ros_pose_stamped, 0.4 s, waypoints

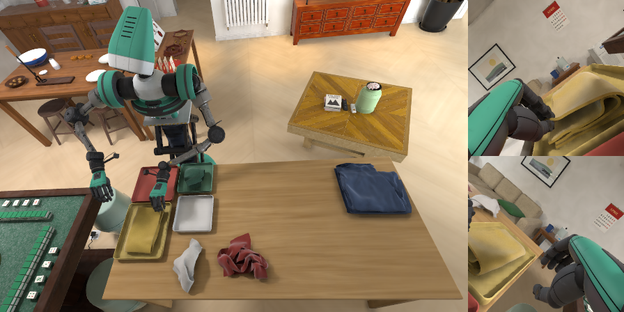R 520 -216 143, 47 17 -86, 82 29 50, 34, tips 15 22 124, 21 72 125, 4 72 125, -12 72 122, -28 74 109. L 558 2 56, 62 -6 -78, -78 7 -62, 0, tips 13 -37 125, 20 -50 125, 4 -50 125, -13 -47 122, -28 -49 110. Base. Camera 1057 504 1108, -61 -7 -79, 0 100 -9
right_pose: {position: {x: 0.5205, y: -0.2163, z: 0.1428}, orientation: {x: 0.557, y: 0.789, z: 0.214, w: 0.148}}
right_gripper: {position: 0.0344}
right_thumb: {thumb_x: 0.0152, thumb_y: 0.0222, thumb_z: 0.1242}
right_index: {index_x: 0.0210, index_y: 0.0716, index_z: 0.1249}
right_middle: {middle_x: 0.0042, middle_y: 0.0715, middle_z: 0.1252}
right_ring: {ring_x: -0.0122, ring_y: 0.0721, ring_z: 0.1219}
right_little: {little_x: -0.0278, little_y: 0.0741, little_z: 0.1093}
left_pose: {position: {x: 0.5578, y: 0.0018, z: 0.0559}, orientation: {x: -0.636, y: 0.698, z: -0.243, w: 0.221}}
left_gripper: {position: 0.0000}
left_thumb: {thumb_x: 0.0128, thumb_y: -0.0374, thumb_z: 0.1248}
left_index: {index_x: 0.0200, index_y: -0.0499, index_z: 0.1255}
left_middle: {middle_x: 0.0035, middle_y: -0.0504, middle_z: 0.1255}
left_ring: {ring_x: -0.0130, ring_y: -0.0472, ring_z: 0.1216}
left_little: {little_x: -0.0278, little_y: -0.0490, little_z: 0.1097}
base: {forward: 0.0000, left: 0.0000, turn_left: 0.000}

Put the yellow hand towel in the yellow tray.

right_pose: {position: {x: 0.5210, y: -0.2162, z: 0.1421}, orientation: {x: 0.556, y: 0.789, z: 0.214, w: 0.148}}
right_gripper: {position: 0.0347}
right_thumb: {thumb_x: 0.0154, thumb_y: 0.0224, thumb_z: 0.1241}
right_middle: {middle_x: 0.0040, middle_y: 0.0721, middle_z: 0.1253}
right_little: {little_x: -0.0273, little_y: 0.0741, little_z: 0.1088}
left_pose: {position: {x: 0.5558, y: 0.0038, z: 0.0499}, orientation: {x: -0.629, y: 0.691, z: -0.263, w: 0.241}}
left_thumb: {thumb_x: 0.0165, thumb_y: -0.0572, thumb_z: 0.1175}
left_index: {index_x: 0.0198, index_y: -0.0378, index_z: 0.1203}
left_middle: {middle_x: 0.0043, middle_y: -0.0456, middle_z: 0.1236}
left_ring: {ring_x: -0.0130, ring_y: -0.0483, ring_z: 0.1215}
left_little: {little_x: -0.0277, little_y: -0.0494, little_z: 0.1096}
base: {forward: 0.0000, left: -0.0002, turn_left: 0.000}
